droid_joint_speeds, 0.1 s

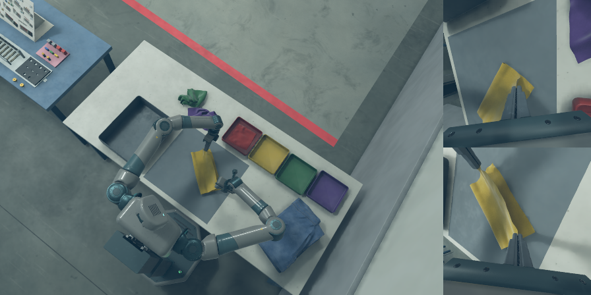R joints 91 45 -110 120 92 -52 62, 483 -112 863, -8 40 -91, 16 -90 -40, 2. L joints 91 12 -115 59 121 -87 134, 646 95 863, -41 -1 -91, 91 5 -41, 2. Torso joints 699. Base. Camera 30 -339 2976, 30 16 -94, 58 -81 5

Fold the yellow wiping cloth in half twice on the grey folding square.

[-0.09, 0.00, 0.00, -0.13, 0.07, 0.02, 0.01, 0.98, -0.08, -0.09, -0.01, -0.19, 0.01, -0.04, 0.05, 0.96, 0.000, 0.000, 0.000, 0.00]
